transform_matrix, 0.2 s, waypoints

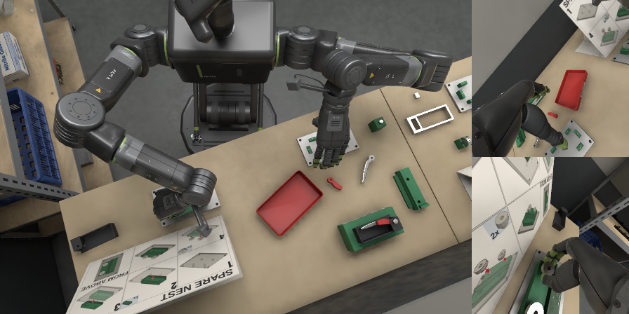R 511 -137 56, 0 0 -100, 29 -96 0, 21, tips 16 28 124, 25 63 125, 6 65 125, -10 41 57, -22 41 51. L 340 254 203, 0 0 -100, -100 -2 0, 96, tips 15 12 123, 21 -106 124, 4 -106 125, -13 -107 122, -28 -104 102. Base. Camera 574 45 1009, -23 0 -97, -1 100 0
right matrix: 0.957 0.289 -0.003 0.511 0.289 -0.957 0.004 -0.137 -0.002 -0.004 -1.000 0.056; gripper: 0.021; thumb: 0.016 0.028 0.124; index: 0.025 0.063 0.125; middle: 0.006 0.065 0.125; ring: -0.010 0.041 0.057; little: -0.022 0.041 0.051
left matrix: 0.018 -1.000 0.001 0.340 -1.000 -0.018 -0.001 0.254 0.001 -0.001 -1.000 0.203; gripper: 0.096; thumb: 0.015 0.012 0.123; index: 0.021 -0.106 0.124; middle: 0.004 -0.106 0.125; ring: -0.013 -0.107 0.122; little: -0.028 -0.104 0.102
base: 0.000 0.000 0.000

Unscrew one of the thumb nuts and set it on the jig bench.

right matrix: 0.806 0.592 -0.005 0.511 0.592 -0.806 0.001 -0.137 -0.003 -0.004 -1.000 0.057; gripper: 0.006; thumb: 0.015 0.043 0.120; index: 0.023 0.054 0.123; middle: 0.006 0.057 0.122; ring: -0.010 0.042 0.057; little: -0.021 0.041 0.051
